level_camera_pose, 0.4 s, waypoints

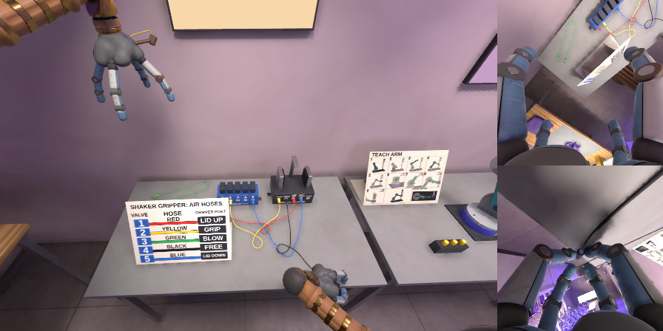R 366 940 273, 75 64 14, 57 -74 36, 27, tips 0 -23 179, 26 -3 179, 0 24 179, -24 0 179. L -361 307 634, 0 100 0, 100 0 4, 195, tips 0 110 179, 110 0 179, 0 -110 179, -110 0 179. Base. Camera 964, 0 69 72, 100 0 0
R592735318575564514557426536027t500500500i500500500m500500500r500500500 L410577408500600500600500504195t500500500i500500500m500500500r500500500 B500500500

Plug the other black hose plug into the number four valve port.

R592737318575564515557426536028t500499500i497503500 B501499500
